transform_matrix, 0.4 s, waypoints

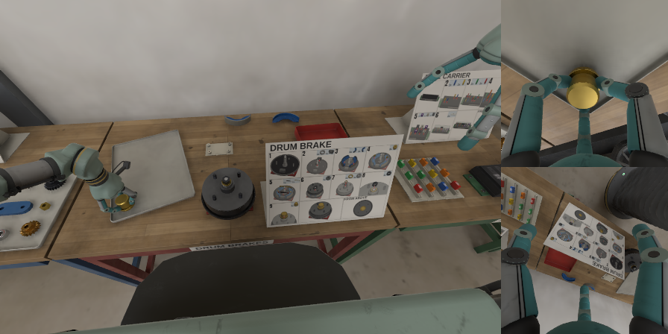R 363 -405 458, 0 0 -100, 0 100 0, 142, tips 0 -82 147, 71 41 147, -71 41 147. L 486 421 29, 0 0 -100, 0 -100 0, 37, tips 0 26 146, 25 -15 146, -21 -13 146. Base. Head -5 52. Camera 101 -6 681, 61 -5 -79, -9 -100 0
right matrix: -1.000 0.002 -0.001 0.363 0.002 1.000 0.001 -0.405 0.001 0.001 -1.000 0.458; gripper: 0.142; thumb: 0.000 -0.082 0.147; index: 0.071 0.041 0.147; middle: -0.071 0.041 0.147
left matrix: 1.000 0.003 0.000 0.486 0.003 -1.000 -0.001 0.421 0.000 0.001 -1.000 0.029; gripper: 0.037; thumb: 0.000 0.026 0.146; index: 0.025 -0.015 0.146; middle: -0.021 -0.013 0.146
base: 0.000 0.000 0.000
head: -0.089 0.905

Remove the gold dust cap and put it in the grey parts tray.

left matrix: 1.000 0.002 0.000 0.485 0.002 -1.000 -0.001 0.420 0.000 0.001 -1.000 0.029; gripper: 0.033; thumb: 0.000 0.027 0.146
